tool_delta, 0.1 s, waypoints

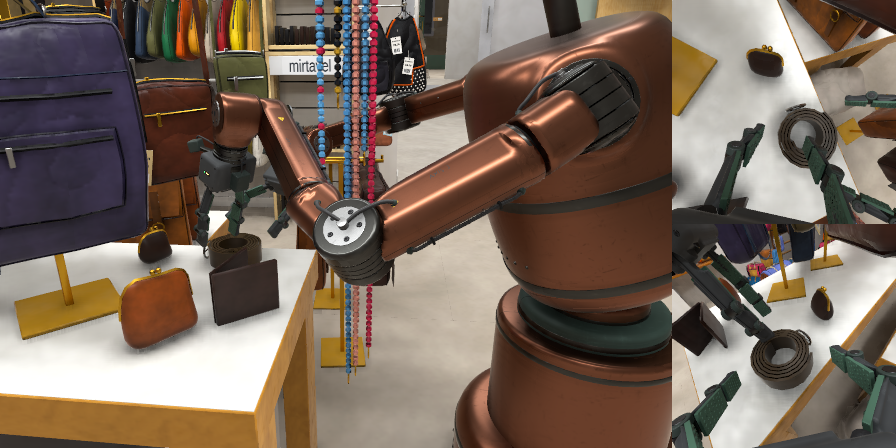R -204 415 1084, -54 58 -61, -75 0 66, 138. L -251 389 996, -25 94 23, 67 0 74, 68. Camera 1048, 0 35 94, 100 1 0

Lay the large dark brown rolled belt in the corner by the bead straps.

R499499561499499500500 L499500553501500500500
